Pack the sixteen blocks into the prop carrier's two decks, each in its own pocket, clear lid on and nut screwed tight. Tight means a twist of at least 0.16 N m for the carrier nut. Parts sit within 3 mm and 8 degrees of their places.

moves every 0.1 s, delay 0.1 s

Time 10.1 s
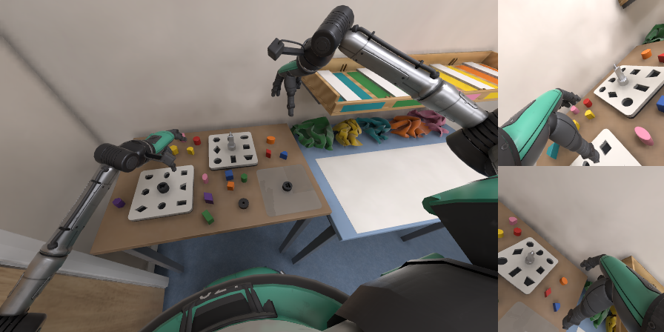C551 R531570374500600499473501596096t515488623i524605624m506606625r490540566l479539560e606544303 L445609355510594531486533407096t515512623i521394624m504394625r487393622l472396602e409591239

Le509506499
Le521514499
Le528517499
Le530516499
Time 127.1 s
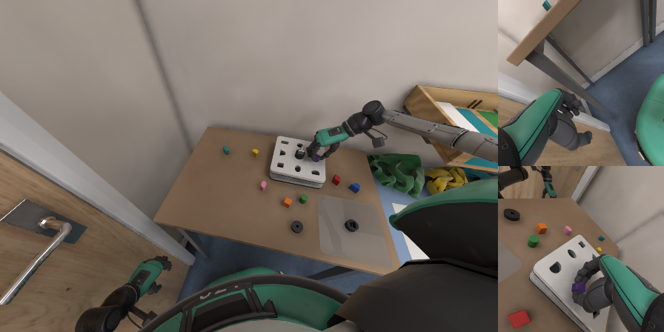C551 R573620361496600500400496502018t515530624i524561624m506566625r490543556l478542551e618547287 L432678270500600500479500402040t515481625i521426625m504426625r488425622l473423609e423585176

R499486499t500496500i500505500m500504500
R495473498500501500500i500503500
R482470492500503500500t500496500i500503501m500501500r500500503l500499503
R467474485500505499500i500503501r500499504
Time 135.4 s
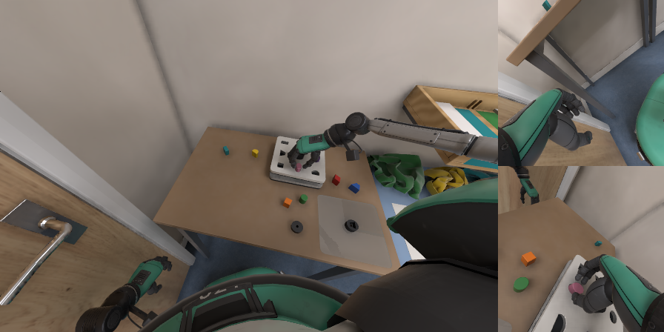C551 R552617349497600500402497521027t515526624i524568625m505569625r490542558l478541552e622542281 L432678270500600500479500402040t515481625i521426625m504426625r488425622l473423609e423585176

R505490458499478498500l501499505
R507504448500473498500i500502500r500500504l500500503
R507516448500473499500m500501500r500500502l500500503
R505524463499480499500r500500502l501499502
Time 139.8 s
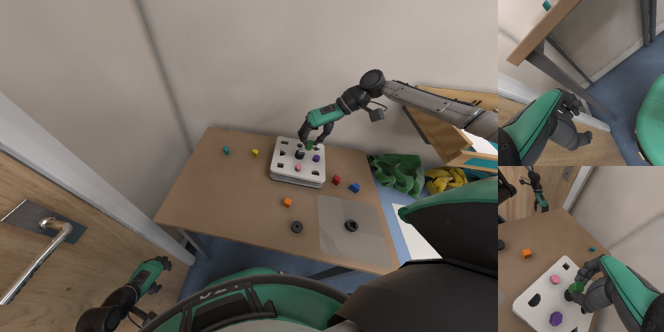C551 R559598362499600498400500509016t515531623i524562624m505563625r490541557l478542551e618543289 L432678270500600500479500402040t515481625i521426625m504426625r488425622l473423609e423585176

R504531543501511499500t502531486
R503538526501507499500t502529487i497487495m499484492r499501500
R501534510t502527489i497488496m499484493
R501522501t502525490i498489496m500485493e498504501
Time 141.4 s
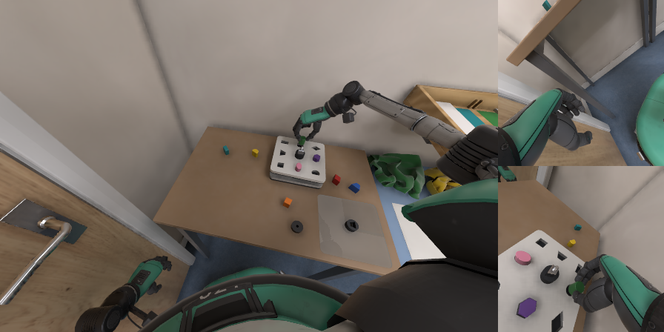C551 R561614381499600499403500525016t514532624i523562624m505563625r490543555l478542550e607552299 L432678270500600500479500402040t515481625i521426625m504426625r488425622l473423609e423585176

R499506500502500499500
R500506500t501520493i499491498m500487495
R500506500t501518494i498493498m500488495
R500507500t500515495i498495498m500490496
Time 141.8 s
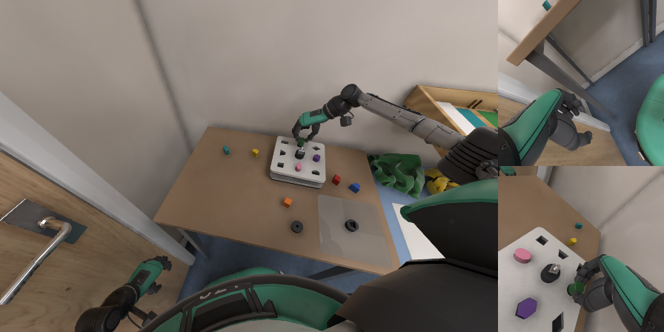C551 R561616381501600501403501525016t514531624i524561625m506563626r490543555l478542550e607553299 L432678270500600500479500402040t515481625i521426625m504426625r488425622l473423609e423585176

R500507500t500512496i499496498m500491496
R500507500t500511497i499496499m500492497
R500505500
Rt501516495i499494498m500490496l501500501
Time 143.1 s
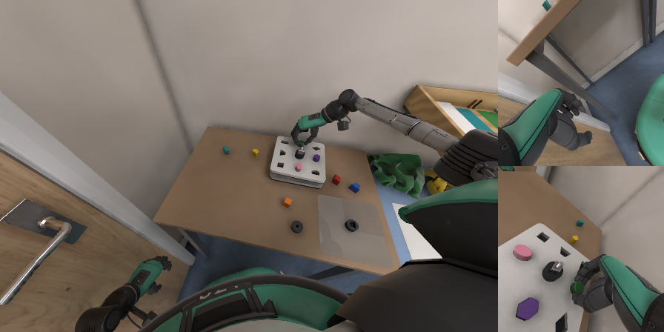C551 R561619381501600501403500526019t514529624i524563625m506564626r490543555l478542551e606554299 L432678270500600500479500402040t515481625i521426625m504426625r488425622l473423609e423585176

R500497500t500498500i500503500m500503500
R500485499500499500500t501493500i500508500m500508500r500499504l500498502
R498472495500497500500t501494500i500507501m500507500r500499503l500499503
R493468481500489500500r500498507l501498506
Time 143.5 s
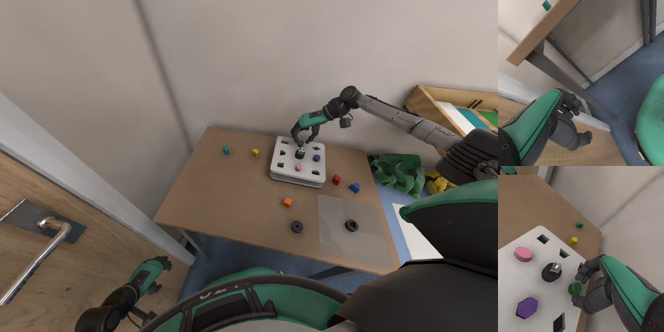C551 R561615381501600501403500524030t514524624i524568625m506570626r490542557l478541552e607553299 L432678270500600500479500402040t515481625i521426625m504426625r488425622l473423609e423585175

R489470467499480500500i500502500r500499504l500500504
R486478457499473500500i500501500l500500502
R485487452499470500500r500500502l500500502
R484495449498469500500r500500502
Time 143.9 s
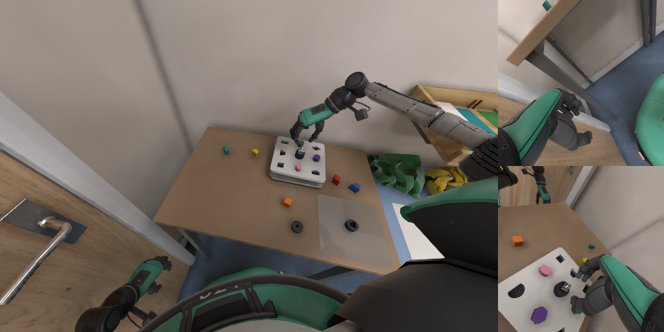C551 R556604366501600502400501493035t515522624i524572625m506573625r490541562l478540556e612549295 L432678270500600500479500402040t515481625i521426625m504426625r488425622l473423609e423585176

R484499449498469500500r500500502e506495494
R483503449498469500500r500500502l501500501
R483507449498469500500
R484513449498469500500
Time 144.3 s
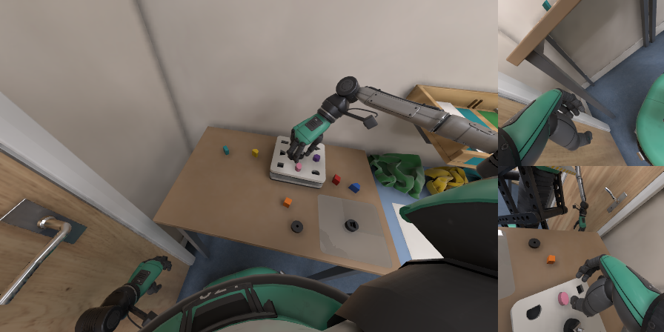C551 R549604344501600501414501449036t515522624i524572625m506573625r490541565l479540558e615546292 L432677270500600500479500402040t515481625i521426625m504426625r488425622l473423609e423585176

R485518451498470500500r500499501l500499501
R486526456498473500500
R488532463499477500500
R492533476499485500500
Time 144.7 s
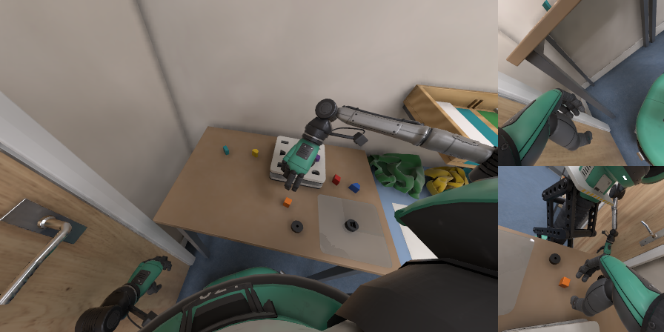C551 R543613325501600500442500419036t515522624i524572625m506573625r490540566l479539560e614550292 L432677270500600500479500402040t515481625i521426625m504426625r488425622l473423609e423585176

R496528488499493500500
R499516496
R500506499
hold
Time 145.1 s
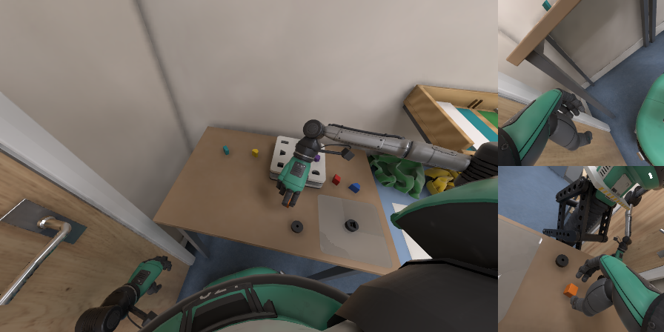C551 R541623320501600499450499413036t515522624i524572625m506573625r490540566l478539560e612554293 L432677270500600500479500402040t515481625i521426625m504426625r488425622l473423609e423585175

hold
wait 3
R499504500
R498509499
R498514499500501500500
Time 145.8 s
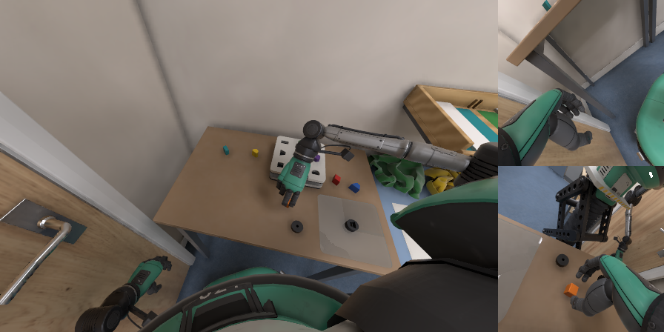C551 R541624320501600499450499413036t515522624i524572625m506573625r490540566l478539560e611555293 L432677270500600500479500402040t515481625i521426625m504426625r488425622l473423609e423585176

R498515500
R499512500
R500508500e499499501
R500504500
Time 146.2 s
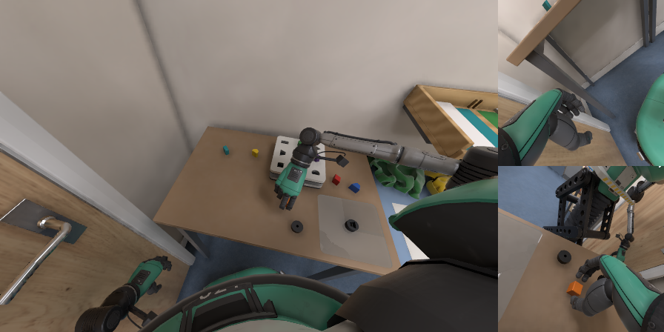C551 R540629320501600499449499414036t515522624i524572625m506573625r490540566l478539560e610557293 L432677270500600500479500402040t515481625i521426625m504426625r488425622l473423609e423585175

R500501500
hold
hold
Rt500502500i500497500m501497500
R500500500500501500500t500508500i500492500m501491500
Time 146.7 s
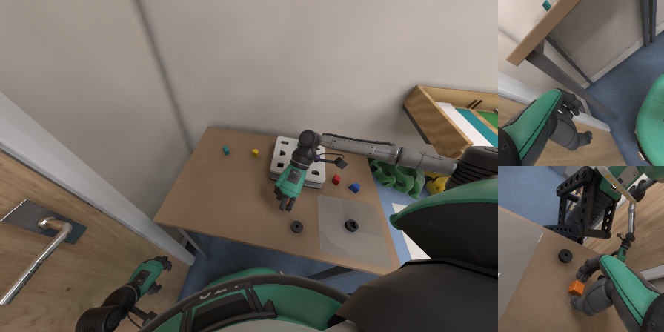C551 R540631320501600499449499414036t515522624i524572625m506573625r490540566l478539560e610557294 L432678270500600500479500402040t515481625i521426625m504426625r488425622l473423609e423585176

Rt501504500i500498500m500498500
R500500500500499500500t502518496i499492498m499492497r500501498l501501498
Rt500502500i500496500m500496500r500501500l501500500
R500499500t500501500
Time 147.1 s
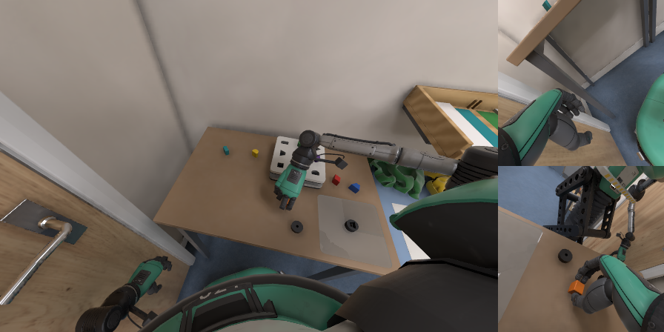C551 R540631320501600499449499414023t515529624i524567625m506567625r490540566l479539559e610557294 L432678270500600500479500402040t515481625i521426625m504426625r488425622l473423609e423585176

Rt500506498i499497499m500497499
R500496500500501500500t503526490i498490496m499490495r500500497l500500498
R500484502500503500500t505540480i497483493m499483491
R499471506500506500500t505538480i498481493m499482491l501500497
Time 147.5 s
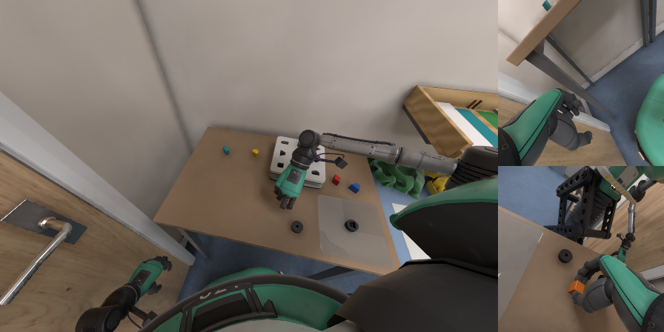C551 R540630320501600499449499414017t516532623i523564625m506564625r490541565l479539559e610557294 L432678270500600500479500402040t515481625i521426625m504426625r488425622l473423609e423585176

R498465515500515500500t505538480i498479492m499480490r500500497l501500497
R497465524500526500500i497478492
R496472528500532501500r500500497l500500498
R497479530500533501500t504536481i497480492m500481491r500500497l500500498
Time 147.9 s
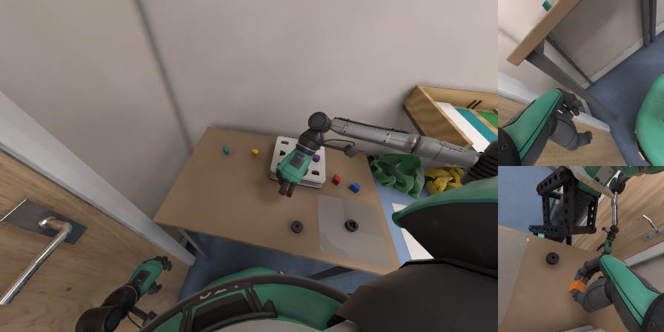C551 R540617326501600499431500427015t516534623i524564625m505564624r490540561l479539555e613552292 L432678270500600500479500402040t515481625i521426625m504426625r488425622l473423609e423585176

R497485530500533500500t504535483m500483492l500500498
R496489530501533500500t503533484i499482493m500484492r500501497l500501498
R497493530501533500500t503531486i498483494m499485493
R497496530500532500500t503529487i498485495m499486494l500501499
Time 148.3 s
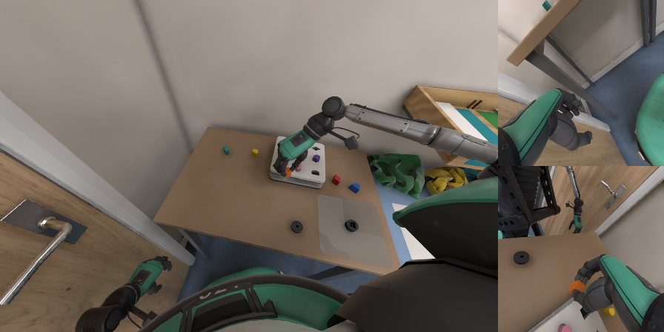C551 R538610339501600499405500469015t516533623i524564625m506564625r490541558l479539553e616548290 L432678270500600500479500402040t515481625i521426625m504426625r488425622l473423609e423585176

R497500528500531500500t503528488i498486495r499501499l500501499
R497504525501529500500t502527489m499487494
R498511517501520500500t502526489i498487495r500501499l500501499
R499515509501511500500r500501499l500501499e499502501
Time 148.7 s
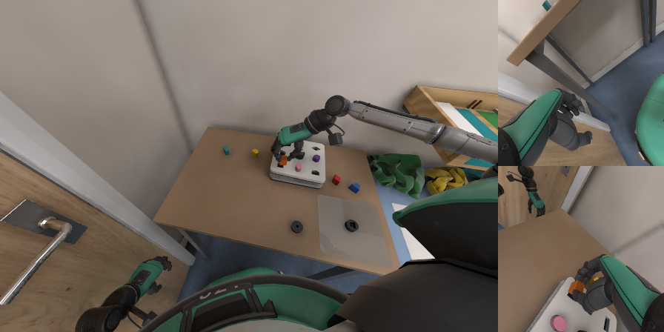C551 R537609351500600498401501515016t516533623i524564625m506564625r490542557l478541552e616548290 L432678270500600500479500402040t515481625i521426625m504426625r488425622l473423609e423585176

R499512504501505500500e499499502
Rt503529487i498485495m499486494
Rt503531486i497484495m499485493r500501500
hold
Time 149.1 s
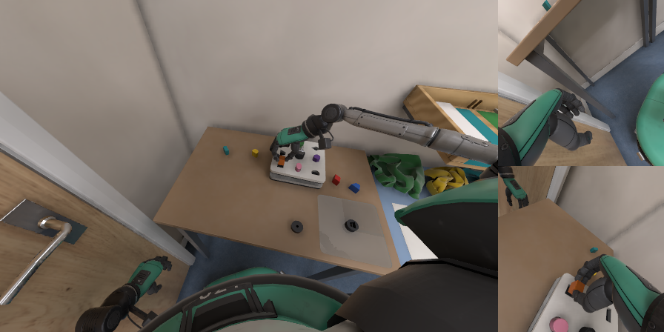C551 R536614354500600498403501526016t516533623i524564625m506564625r490543556l478542551e616548290 L432678270500600500479500402040t515481625i521426625m504426625r488425622l473423609e423585176

hold
Ri498483494
hold
Rt503529487i499484494
hold
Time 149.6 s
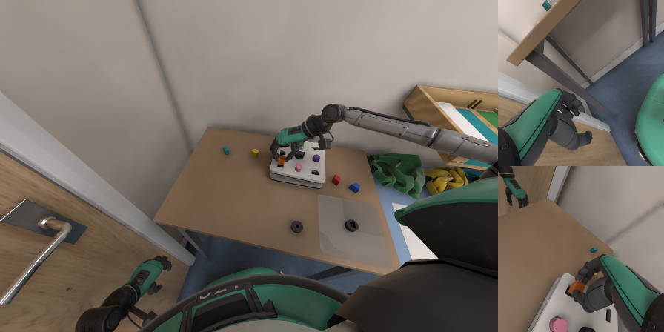C551 R536614354500600499403501525015t516533623i523564625m505564625r490543556l478542551e616548290 L432678270500600500479500402040t515481625i521426625m504426625r488425622l473423609e423585176

hold
R501503501500498502500
R501505501499496503500
R501506501
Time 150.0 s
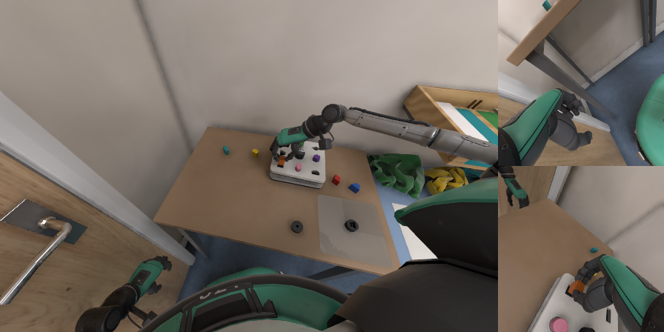C551 R536614354499600499403499524015t516533623i524564625m505564625r490543556l478542551e616548290 L432678270500600500479500402040t515481625i521426625m504426625r488425622l473423609e423585176

R501506500500499501500
R501507500
R500507500
R500507500
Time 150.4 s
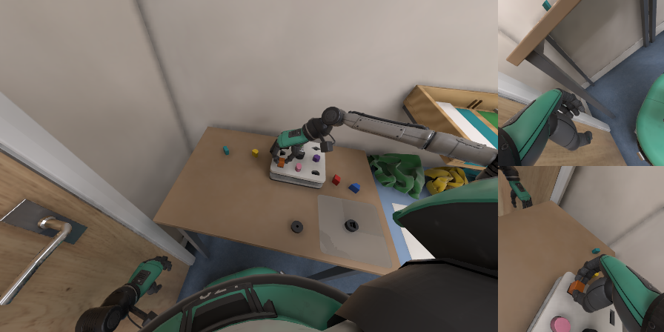C551 R537617354497600498402497522015t516533623i524564625m505564625r490543556l478542551e615549290 L432678270500600500479500402040t515481625i521426625m504426625r488425622l473423609e423585176

R500507500
R500505500
hold
Rt502528488m500486494
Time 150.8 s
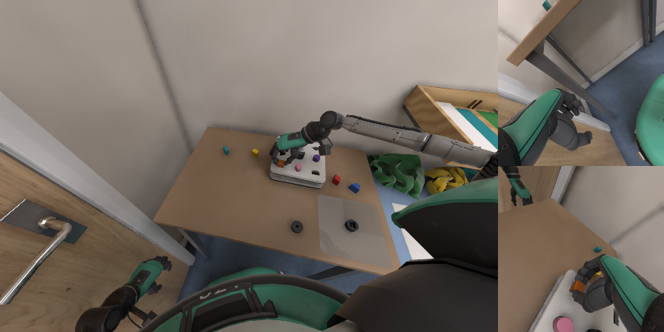C551 R537620354497600498402497522015t516533623i524564625m505564625r490543556l478542551e615550291 L432678270500600500479500402040t515481625i521426625m504426625r488425622l473423609e423585176

hold
hold
R500500500500501500500t501515495i499492498m500493497
Rt501500500i500501500m499500500
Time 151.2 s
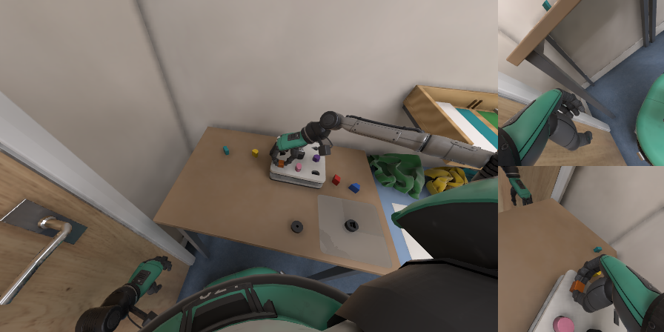C551 R537620354497600498402497522016t515533623i524564625m506564625r490543556l478542551e615550291 L432678270500600500479500402040t515481625i521426625m504426625r488425622l473423609e423585176

Rt500499500m500501500
R500500499500499500500t500499500i500502500m500501500
Rt500499500i500502500m500502500
R500498500t500498500i500503500m500503500
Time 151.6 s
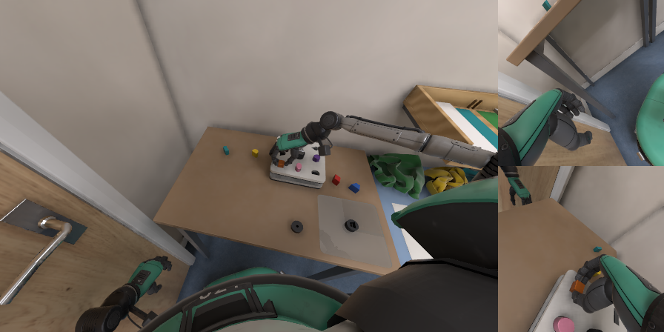C551 R537620354497600498402497522020t516530624i524566625m505565625r490543556l478542551e615550291 L432678270500600500479500402040t515481625i521426625m504426625r488425622l473423609e423585176

R499488501500501500500t500489500i500508500m500509500r500498503l500499503
R496478504500503500500t500488500i500509500m501509500r500499503
R486479514500512500500i500506500r500498506l501498506
R475486526500523499500i500503500l500499504
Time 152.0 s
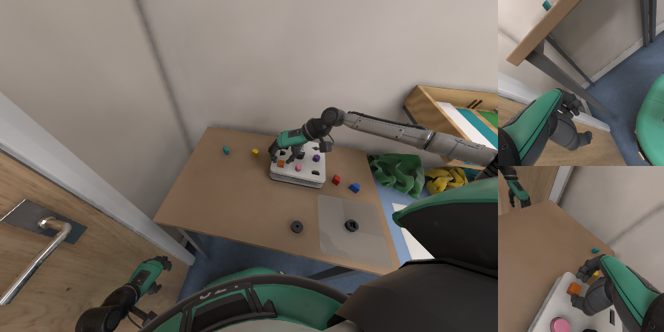C551 R536615354497600498403497524036t516522624i524573625m506573625r490542558l478541553e615549291 L432678270500600500479500402040t515481625i521426625m504426625r488425622l473423609e423585176

R466495534500529498500t500498501l500500503
R462502537500532498500r500500502l500500502
R462511537500533499500r500500502
R466518533501530499500r500500502
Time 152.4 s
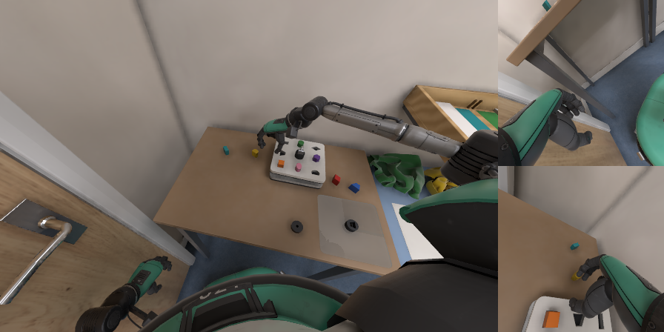C551 R523613368499600498420501559043t515517624i524576625m506576625r490541563l478540557e606554299 L432678270500600500479500402040t515481625i521426625m504426625r488425622l473423609e423585176

R477524522502520499500r500500502l501500501
R489524511502510499500
R497516504501504500500
R499506501r500499501l500499501
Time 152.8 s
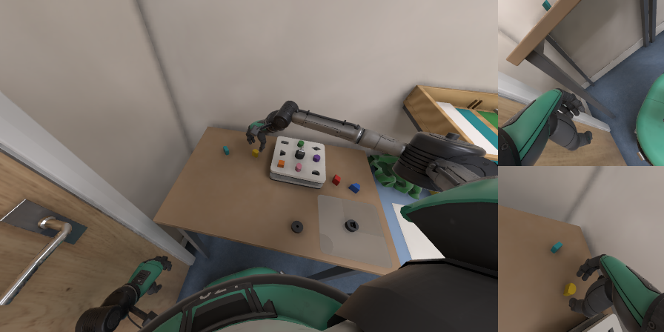C551 R513622378500600499442501581043t515517625i524576625m506576625r490541565l479540559e594561306 L433678270500600500479500402040t515481625i521426625m504426625r488425622l473423609e423585176

hold
R500501500
hold
hold
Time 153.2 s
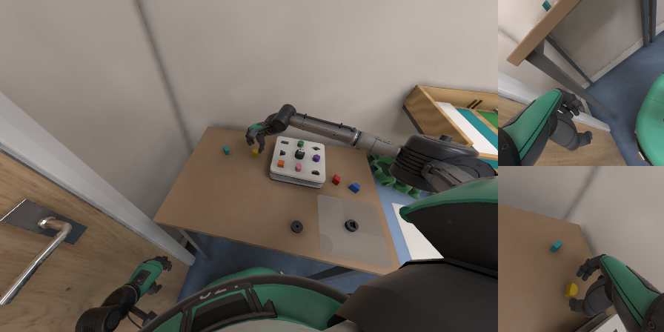C551 R513623378500600499443501582043t515517625i524576625m506576625r490540566l478539560e593562306 L432678270500600500479500402040t515481625i521426625m504426625r488425622l473423609e423585176

hold
hold
Re497512496
Re495522491
Re492525490
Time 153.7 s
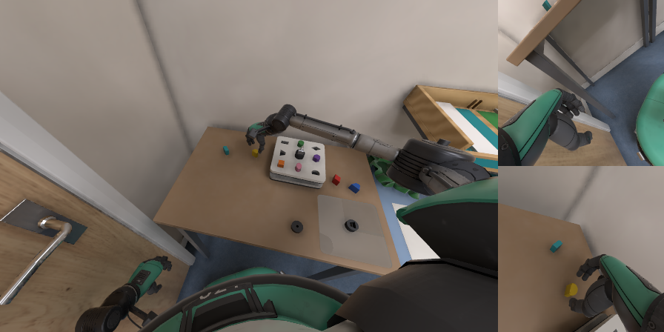C551 R513623378500600499443501582043t515517625i524576625m506576625r490540566l478539560e593564305 L432678270500600500479500402040t515481625i521426625m504426625r488425622l473423609e423585176

R500499500e491525489
Re488525489
R499500500e486525488
Re484525488
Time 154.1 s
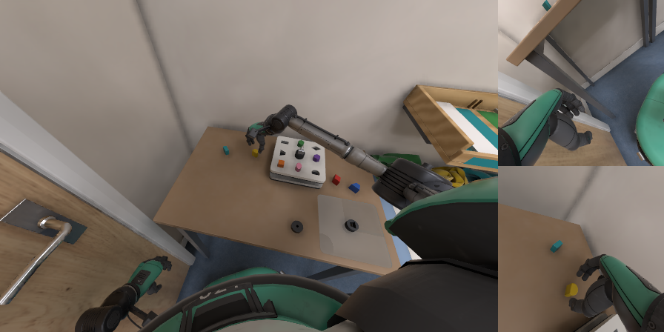C551 R513623378499600499443501582043t515517625i524576625m506576625r490540566l478539560e589574301 L432678270500600500479500402040t515481625i521426625m504426625r488425622l473423609e423585176

R500500500500501499500e482525487
R500500500e479524486
Re480520487
hold
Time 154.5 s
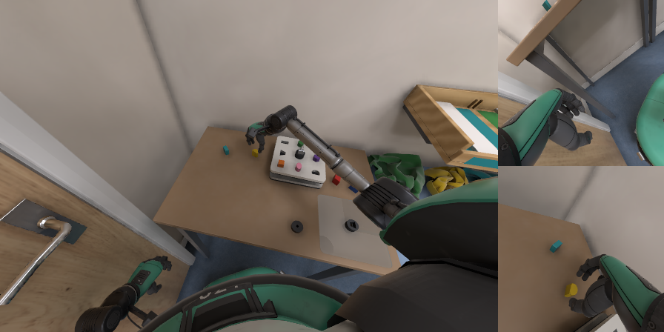C551 R513623378500600499443501582043t515517625i524576625m506576625r490540566l478539560e581585295 L432678270500600500479500402040t515481625i521426625m504426625r488425622l473423609e423585175

R500500500
hold
hold
hold
R500504500501498500500
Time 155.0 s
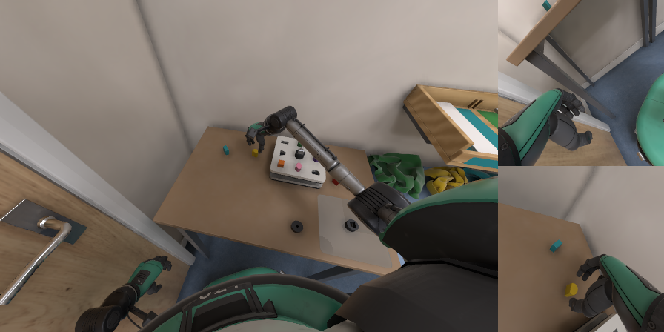C551 R513623378500600499443501582043t515517625i524576625m506576625r490540566l478539560e578587293 L432678270500600500479500402040t515481625i521426625m504426625r488425622l473423609e423585176

R500509501501496500500
R501514501500497500500
R500514501500498500500
R500512500
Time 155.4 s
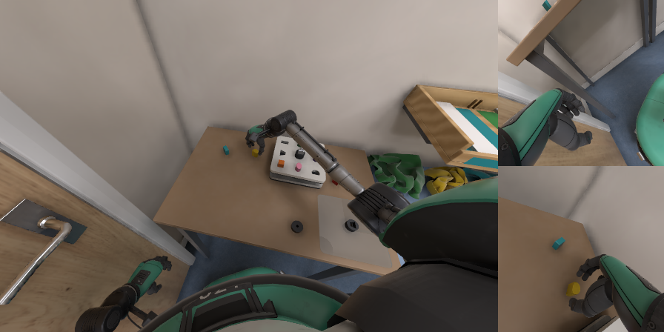C551 R513628379500600499440501580043t515517625i524576625m506576625r490540566l478539560e579588293 L432678270500600500479500402040t515481625i521426625m504426625r488425622l473423609e423585176

R500508500
R500504499
R500502500
hold
